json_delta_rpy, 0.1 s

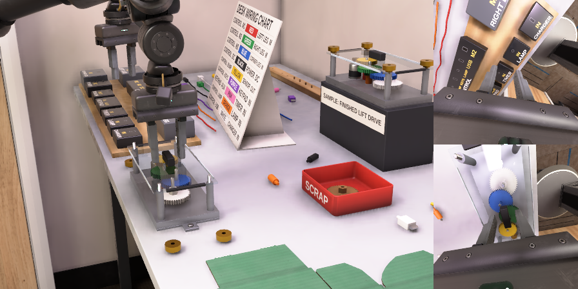R 447 -229 890, 0 0 -100, -100 -3 0, 38. L 434 192 953, 0 0 -100, -94 -33 0, 35. Base. Camera 251 -1207 1272, 27 90 -35, 95 -30 -3

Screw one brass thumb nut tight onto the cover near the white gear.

{"right": {"position": {"x": 0.9, "y": -4.7, "z": 6.7}}}
